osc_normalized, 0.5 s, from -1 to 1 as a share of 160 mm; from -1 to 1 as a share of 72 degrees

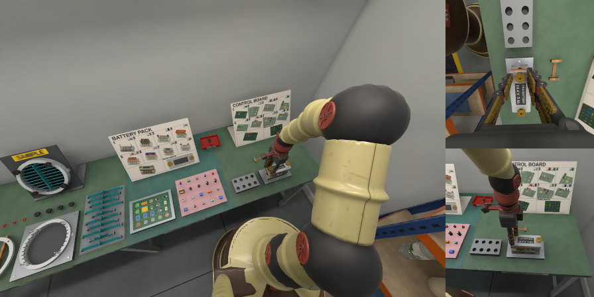R 447 -101 119, 0 0 -100, 96 27 0, 35. Base. Camera 47 187 935, 56 -3 -83, -5 -100 0

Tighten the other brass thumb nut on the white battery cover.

[0.002, -0.005, 0.002, 0.001, 0.001, 0.757, 0.47, 0.000, 0.000, 0.000]
